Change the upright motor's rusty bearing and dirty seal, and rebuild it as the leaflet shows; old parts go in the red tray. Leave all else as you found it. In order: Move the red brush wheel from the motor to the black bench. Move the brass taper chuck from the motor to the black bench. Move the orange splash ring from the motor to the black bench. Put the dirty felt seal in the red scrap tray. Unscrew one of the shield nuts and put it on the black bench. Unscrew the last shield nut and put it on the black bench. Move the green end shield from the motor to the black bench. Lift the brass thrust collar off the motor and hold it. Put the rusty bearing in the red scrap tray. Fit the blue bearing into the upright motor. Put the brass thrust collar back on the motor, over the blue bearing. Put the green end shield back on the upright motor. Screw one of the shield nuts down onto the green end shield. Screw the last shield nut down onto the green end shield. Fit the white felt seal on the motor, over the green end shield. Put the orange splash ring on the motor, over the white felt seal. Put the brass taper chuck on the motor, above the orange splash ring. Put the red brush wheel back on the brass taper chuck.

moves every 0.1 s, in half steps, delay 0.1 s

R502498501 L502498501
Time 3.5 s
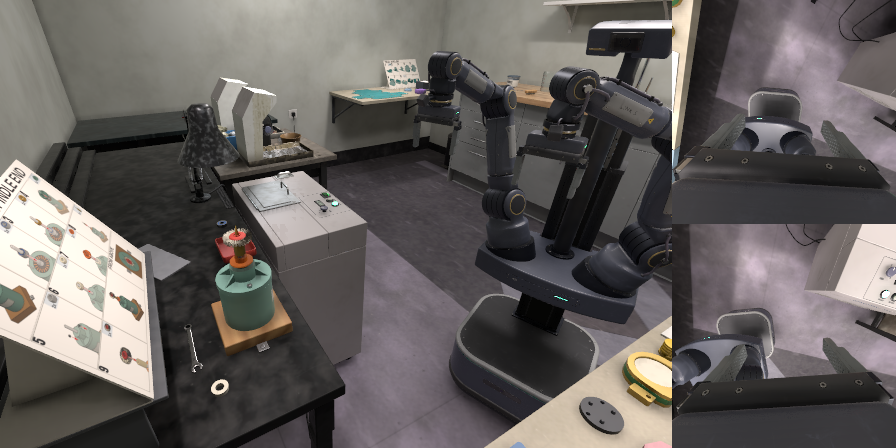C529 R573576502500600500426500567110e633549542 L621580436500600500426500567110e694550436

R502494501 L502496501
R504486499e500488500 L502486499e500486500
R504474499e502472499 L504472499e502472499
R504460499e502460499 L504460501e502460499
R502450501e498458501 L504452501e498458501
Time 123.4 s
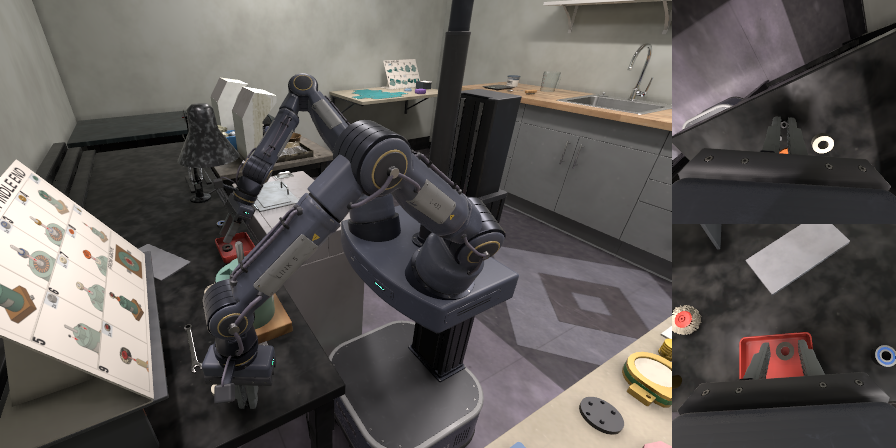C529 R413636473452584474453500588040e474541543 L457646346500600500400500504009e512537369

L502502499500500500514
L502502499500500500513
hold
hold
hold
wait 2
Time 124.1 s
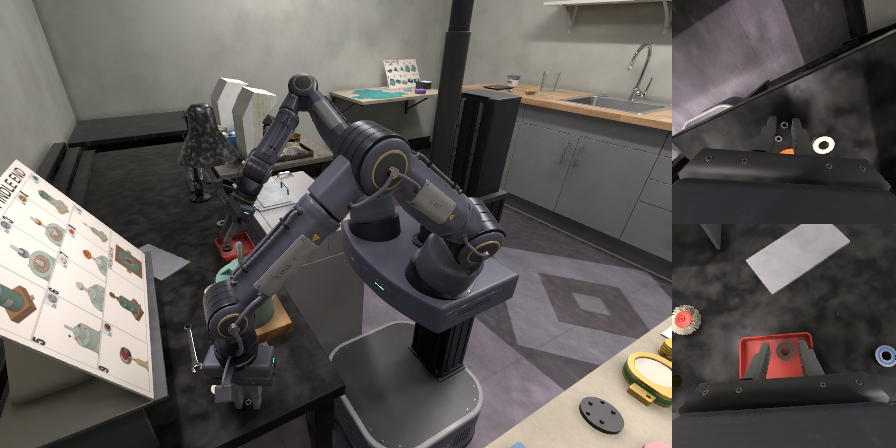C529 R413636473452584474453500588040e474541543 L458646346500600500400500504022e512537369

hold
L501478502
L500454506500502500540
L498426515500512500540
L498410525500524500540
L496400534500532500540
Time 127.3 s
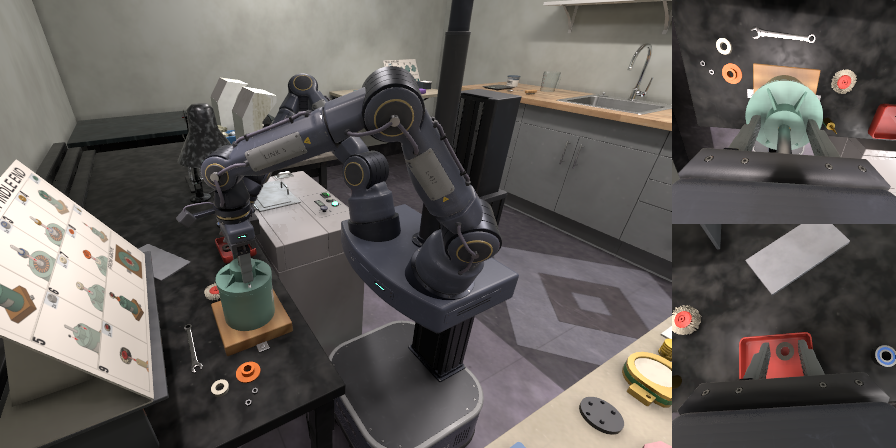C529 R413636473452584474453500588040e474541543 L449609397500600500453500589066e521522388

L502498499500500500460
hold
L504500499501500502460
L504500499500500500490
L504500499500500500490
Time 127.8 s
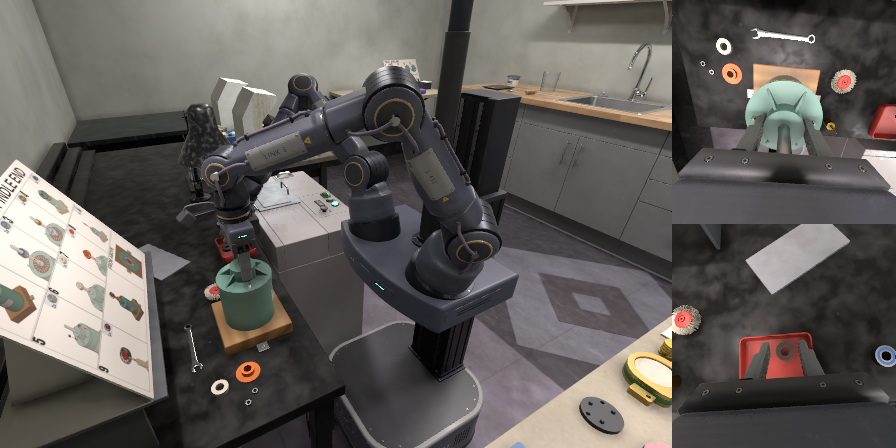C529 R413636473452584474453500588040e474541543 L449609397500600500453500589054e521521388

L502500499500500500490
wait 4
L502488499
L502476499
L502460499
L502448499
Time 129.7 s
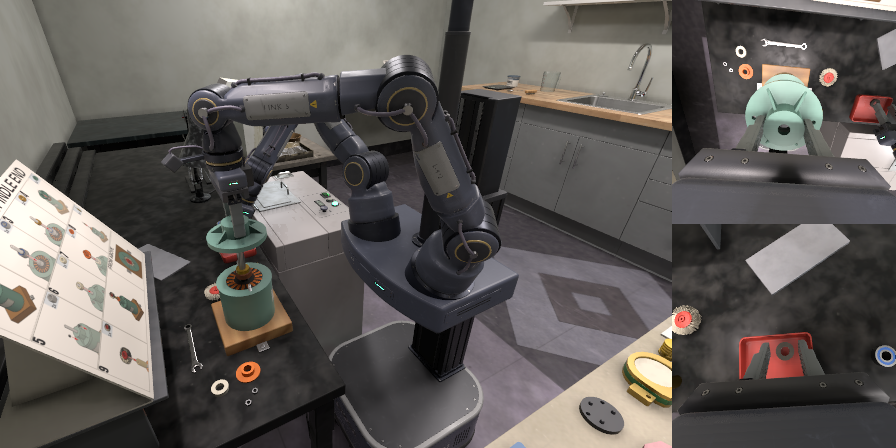C529 R413636473452584474453500588040e474541543 L448583397501600500454500589054e526518389

L513488486
L525480471
L545484449501500502500
L558500435
L560524430
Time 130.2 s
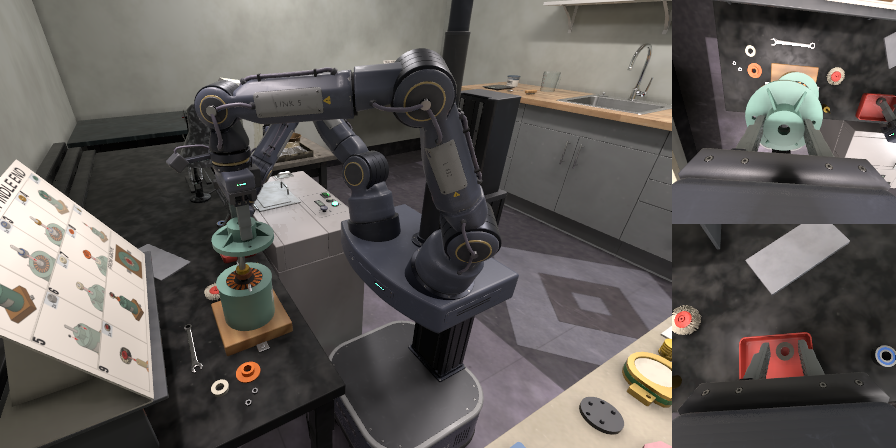C529 R413636473452584474453500588040e474541543 L455581390500600500454500589054e531515386

L558546435
L551564441
L546574447
L538582457
L535586462
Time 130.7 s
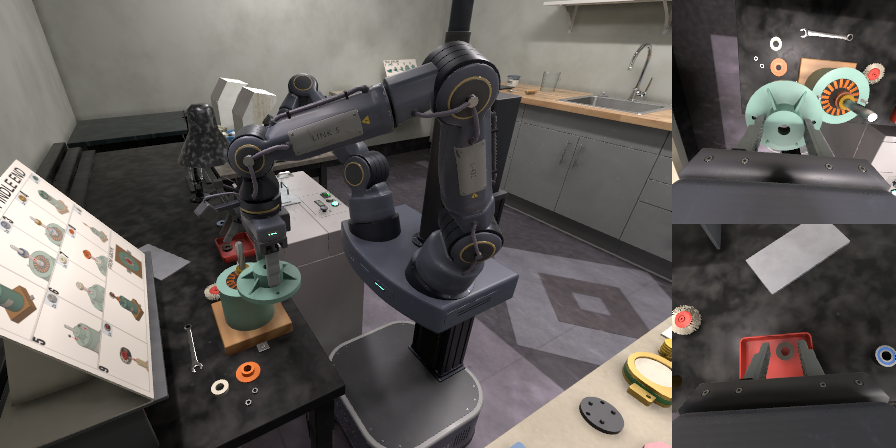C529 R413636473452584474453500588040e474541543 L469599373500600500454500589054e543513378

L531590467
L527592470
L523592476
L521594478
L516588483
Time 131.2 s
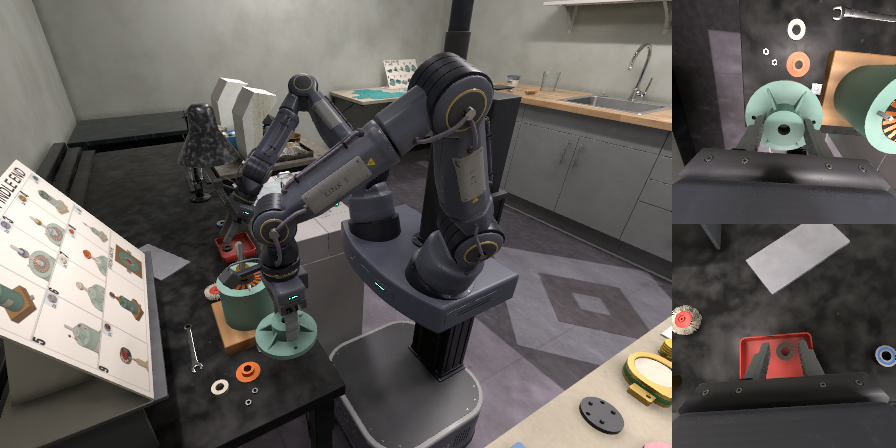C529 R413636473452584474453500588040e474541543 L475622366500600500454500589054e538516374

L512576489
L507558496
L504544499
L504530499
L502518499
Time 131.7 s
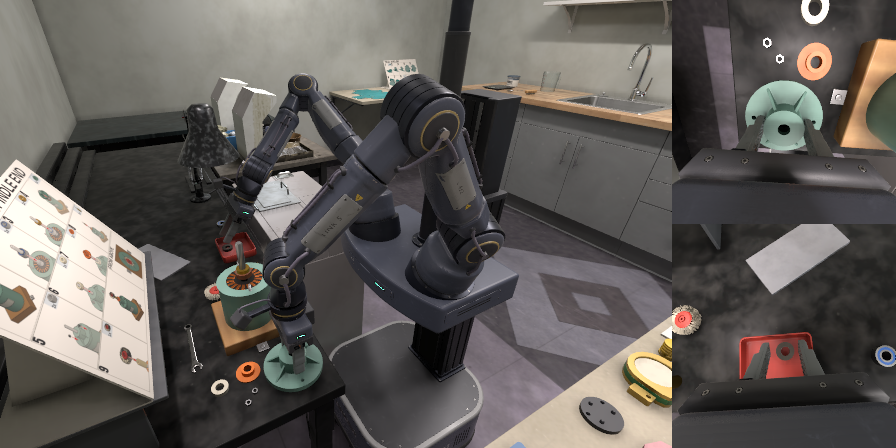C529 R413636473452584474453500588040e474541543 L477640364500600500454500589054e529522371

L502506501
hold
hold
L502502499500500500515
L502502499500500500512
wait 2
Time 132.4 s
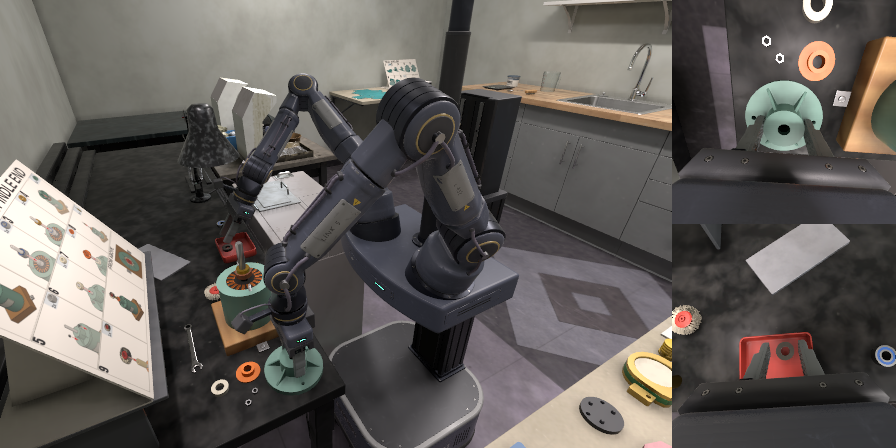C529 R413636473452584474453500588040e474541543 L477642364500600500454500589055e527524370

hold
hold
hold
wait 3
L502476499
L501450502500500500478
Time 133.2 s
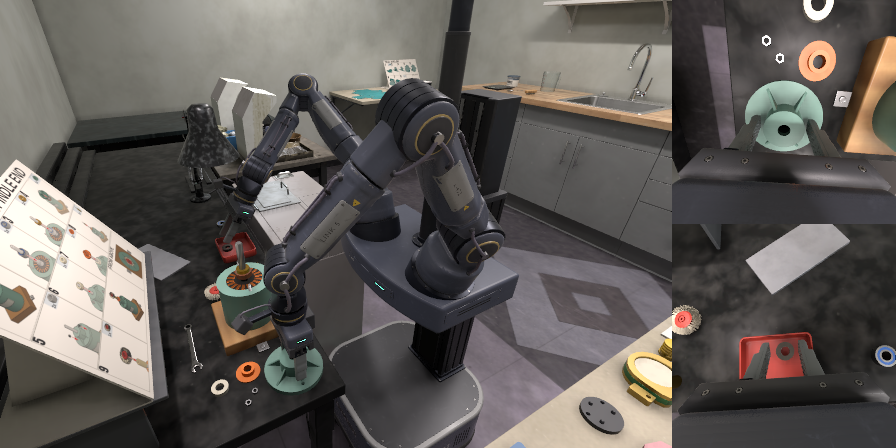C529 R413636473452584474453500588040e474541543 L477642364500600500453500589066e527524370

L494424510500504500500
L488406518500508500500
L478398526500512500500
L472400534500514500500
L467402540500516500500
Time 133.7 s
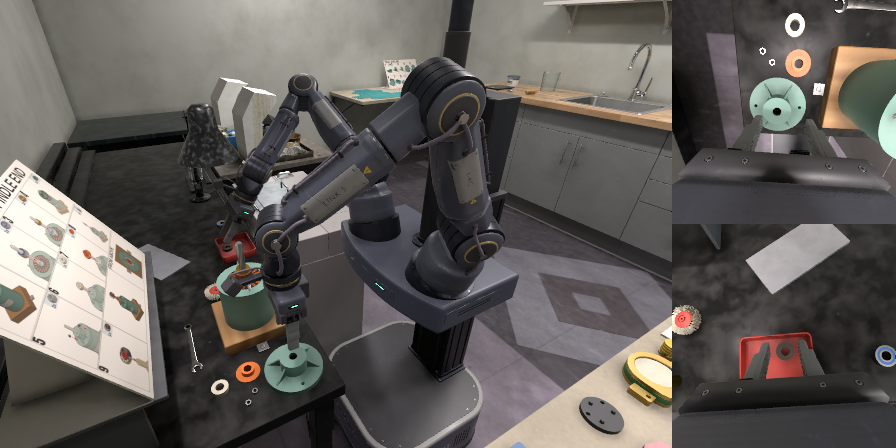C529 R413636473452584474453500588040e474541543 L474622368500600500458500591053e537517374

L463402547500518500500
L460406552500520500500
L456414555500520500500
L452422560502518499500
L447430566502516499500
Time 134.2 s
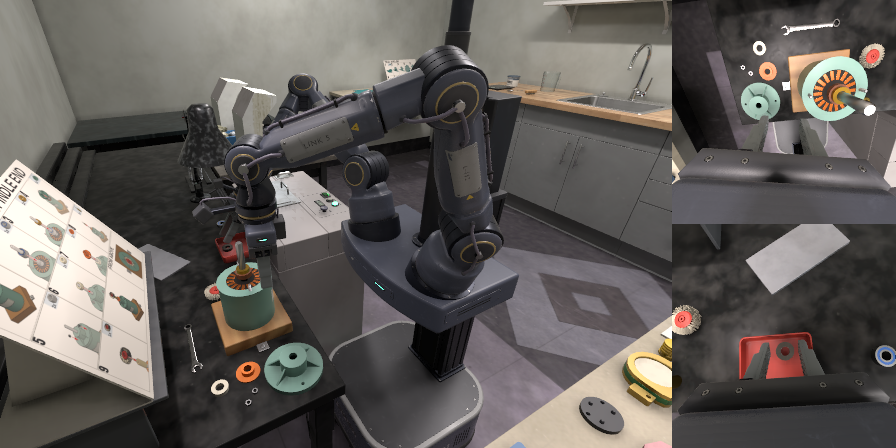C529 R413636473452584474453500588040e474541543 L463597380500600500474500597044e538514379

L447452566500514500500
L450478561500512500500
L464516545500508500500
L480548526500506500500
L494566508
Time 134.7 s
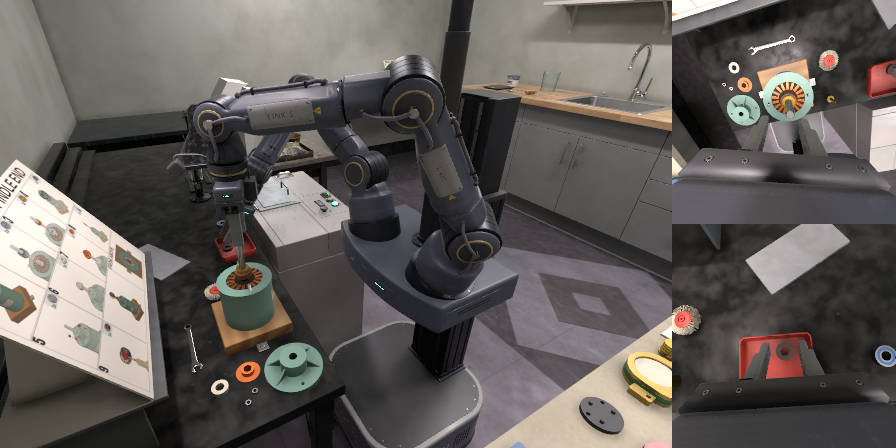C529 R413636473452584474453500588040e474541543 L450588396500600500486500599044e527518386

L501572502
L504564499
L504552499
L502538499
L502528499
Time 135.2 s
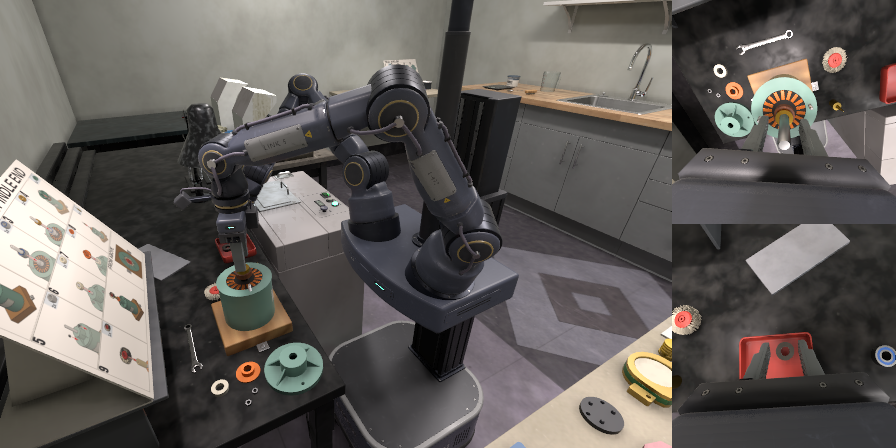C529 R413636473452584474453500588040e474541543 L449605397500600500487500599044e522521386

L504514499
L504504499
hold
L502498499500500500460
L502498499500500500460
L502498499500500500460
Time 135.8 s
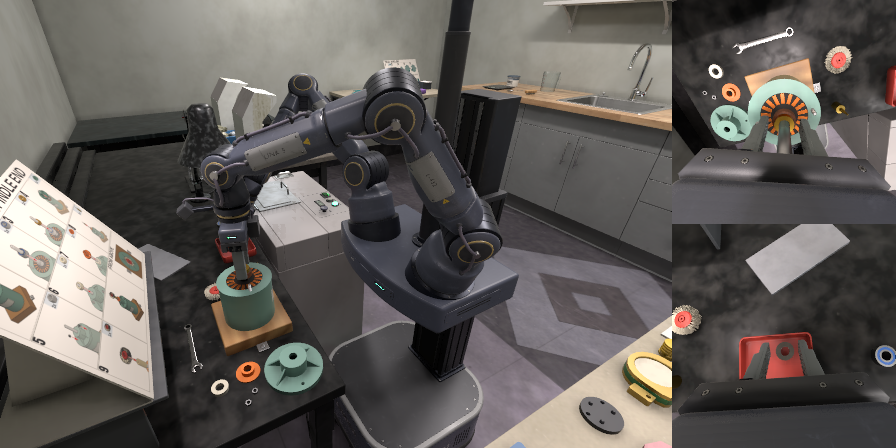C529 R413636473452584474453500588040e474541543 L449609397500600500487500599044e521522386

hold
L502498499501500502467
hold
hold
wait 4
L504488499
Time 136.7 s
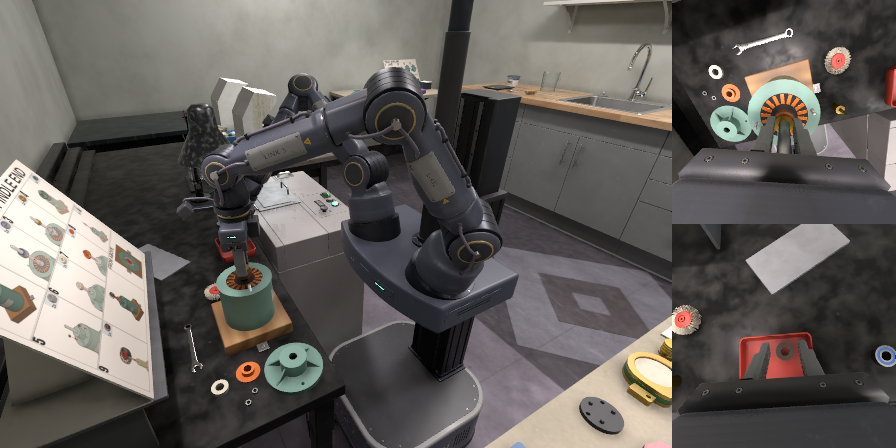C529 R413636473452584474453500588040e474541543 L448609397500600500487500599025e521522386

L504474499
L502458499
L502444499
L502432499
L502428499
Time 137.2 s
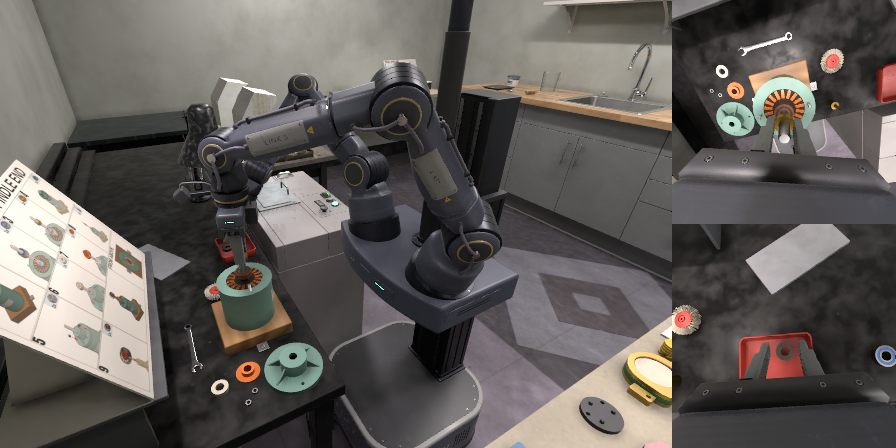C529 R413636473452584474453500588040e474541543 L449599397500600500487500599025e524520386

L502438499
L504458499
L504480499
hold
L502498499
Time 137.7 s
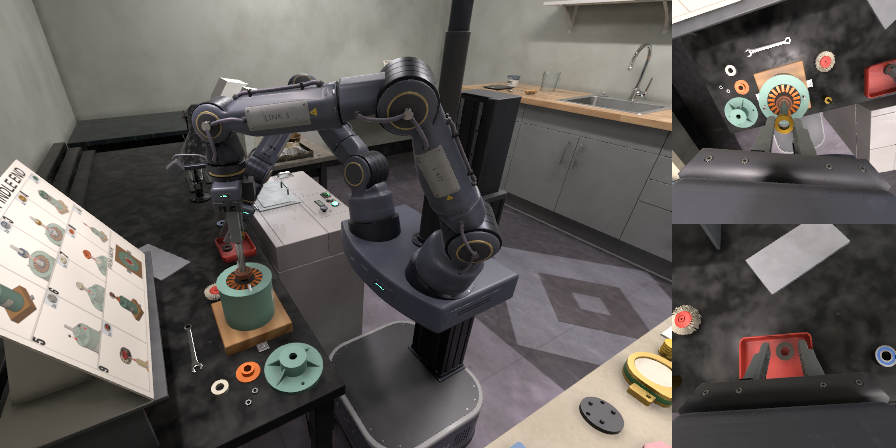C529 R413636473452584474453500588040e474541543 L449588397500600500487500599025e526518387

hold
R506496498501500502511 L503498495
R520490489e505498503 L511492480
R538482478 L521486461
R559470464500502500500 L535488435
R574460452500504500500 L544498416
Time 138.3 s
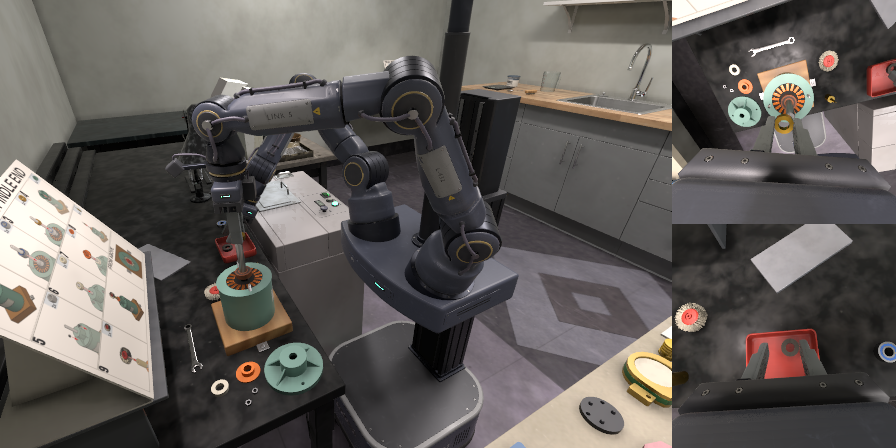C529 R417634471452584474453500588050e475540543 L450586393500600500487500599025e528518385

R582456443500504500500 L552506406
R583452437500504500500 L553514401
R575450437500506500500e502468460 L551522404499500498500
R570450434500506500500 L549528409
R566448429499506498500 L545532418
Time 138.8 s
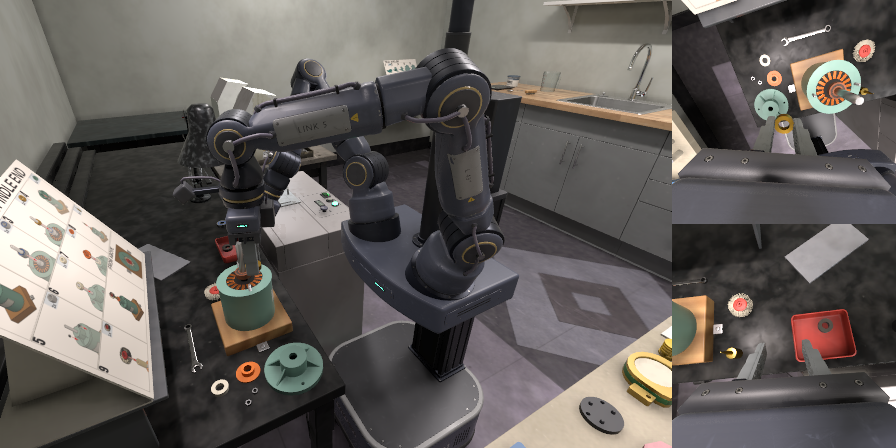C529 R437623457450584476457500590051e479529534 L463589369500600500487500599025e540515376

R561444424499506498500 L538530430
R552440420500506500500 L528524449
R543440419500506500500e463500437 L519516470
R534438415500506500500e455506431 L511506485
R524436411500506500500e457508422
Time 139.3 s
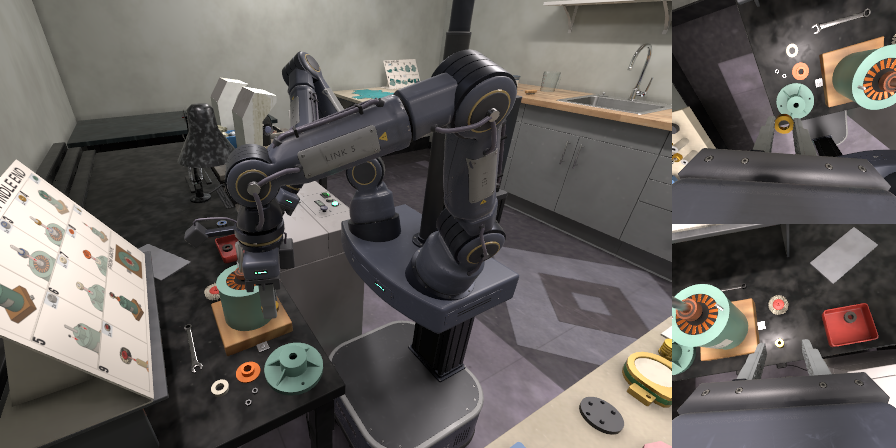C529 R452608437449584480462500593051e474524519 L471596354500600500487500599025e545515371

R512438410500506500500e462508419
R499442409498506501500e466512418
R488444408498506501500e470514415
R479450410500504500500e476516415
R472462418500504500500e480520425
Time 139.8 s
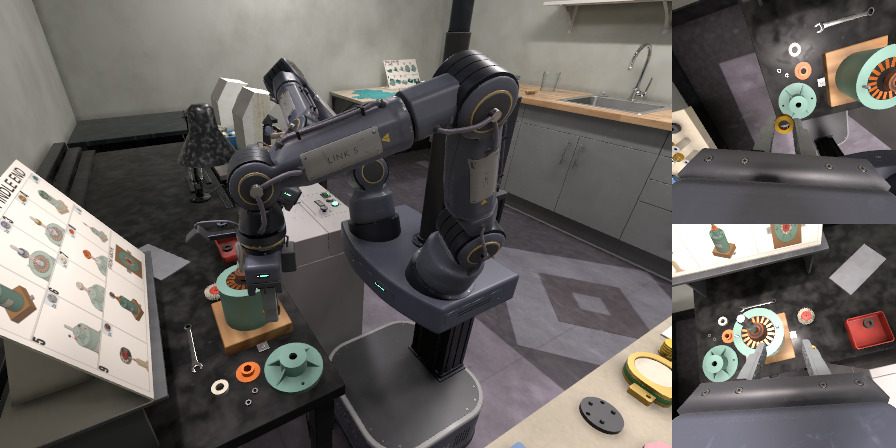C529 R454592413448584482468500595051e465527497 L472596353500600500487500599025e545515371

R470476431e483522434
R476496455499502502500
R486512477
R494512491
hold
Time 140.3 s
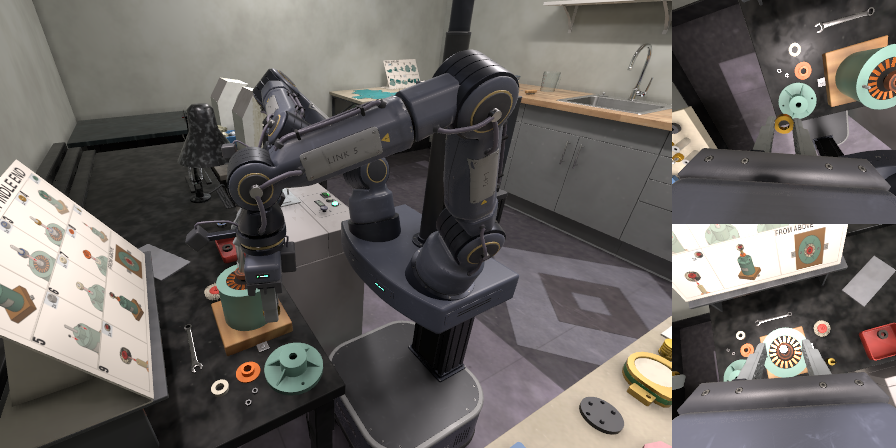C529 R447588397448584484470499595051e461532482 L472596353500600500487500599025e545515371

hold
hold
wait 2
R501498504 L499498504
hold
hold
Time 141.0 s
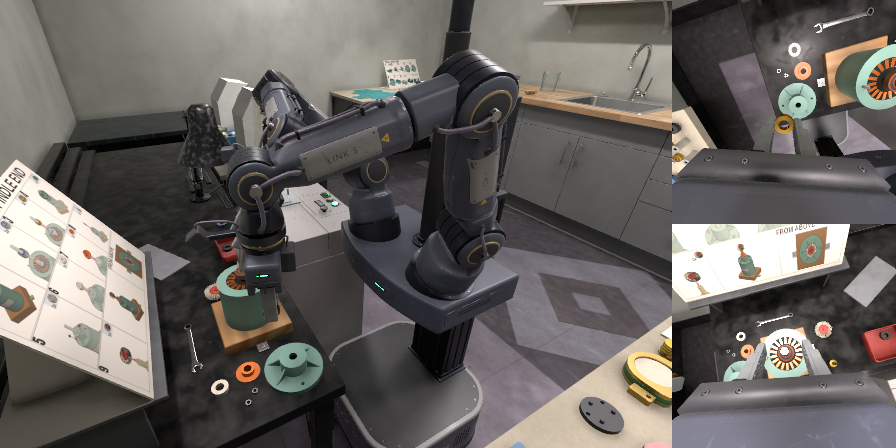C529 R447589397448584484470500595051e461532482 L472596353500600500487500599025e545515371

hold
R502520501
R502544501
R501562502
R501568502e479526489
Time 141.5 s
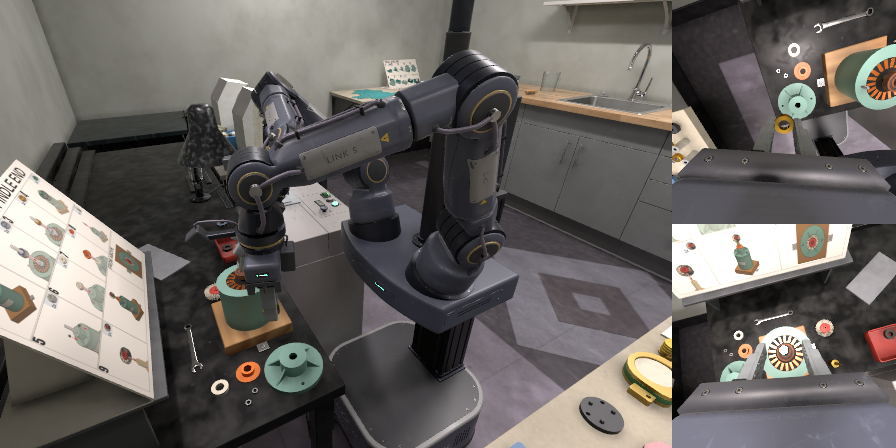C529 R447595397448584484470500595051e460533482 L472596353500600500487500599025e545515371

R502560501e480526489
R501546502e485520491
R502532501
R502526501
R502514501
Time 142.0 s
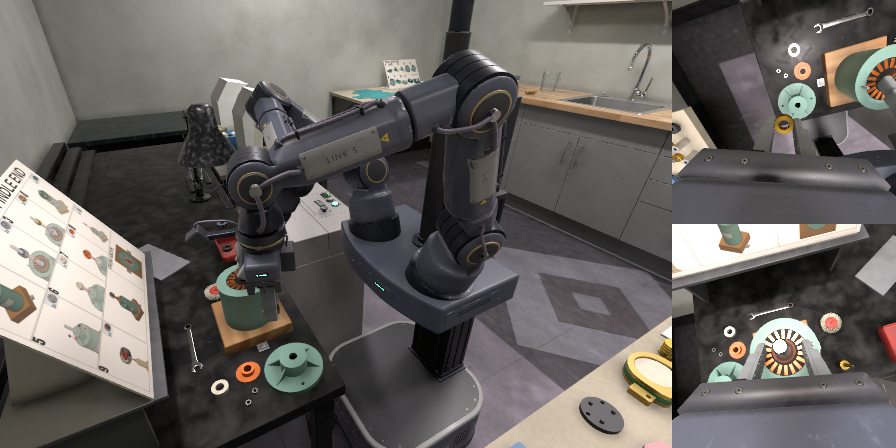C529 R447608397448584484470500595051e456538479 L472596353500600500487500599025e545515371

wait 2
R501498502500500500460
R501498502500500500460
R501498502500500500460
hold
R502498501500500500460
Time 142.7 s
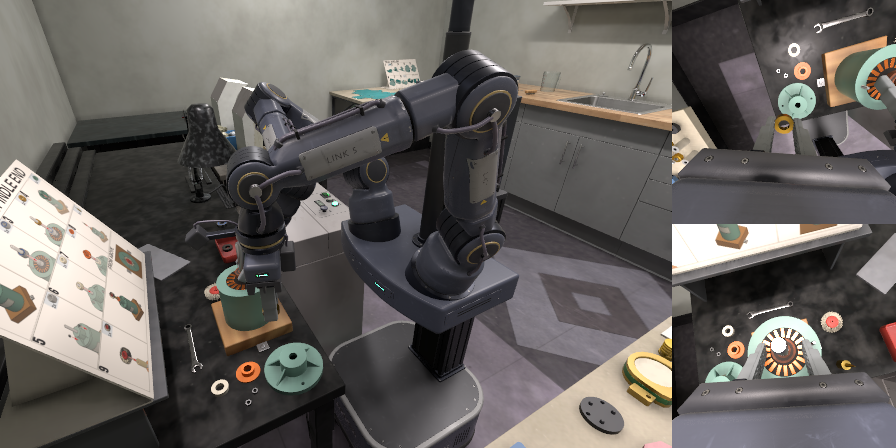C529 R447610397448584484470500595037e456539478 L472596353500600500487500599025e545515371

R501498502500500500466
hold
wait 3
R502488501
R502478501
R501466502
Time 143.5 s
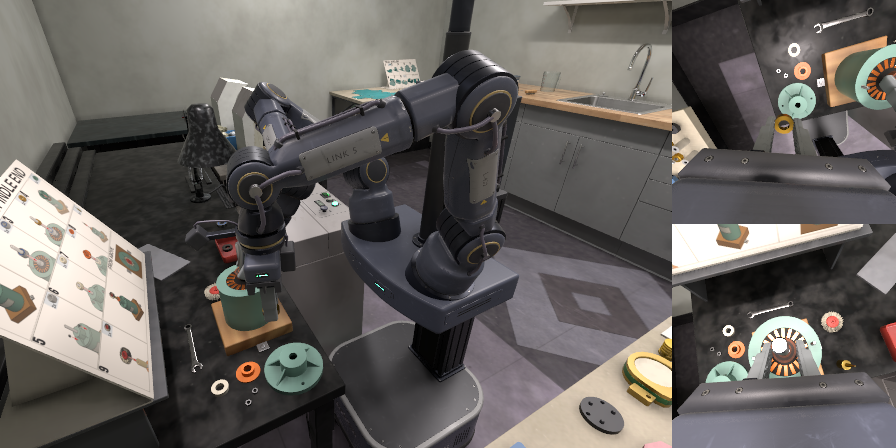C529 R447609397448584484470500595033e456538478 L472596353500600500487500599025e545515371

R501460502
R501446502e509486512
R501436502e511484512
R501432502e513482511
R501438502e515482509
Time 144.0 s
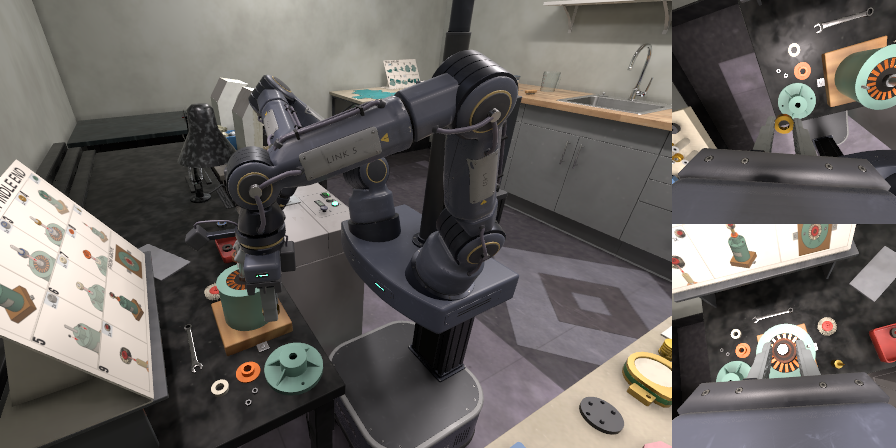C529 R447597397448584483470500595033e459534481 L472596353500600500487500599025e545515371

R502452501e512488505
R502464501
R502482501
hold
R501498502
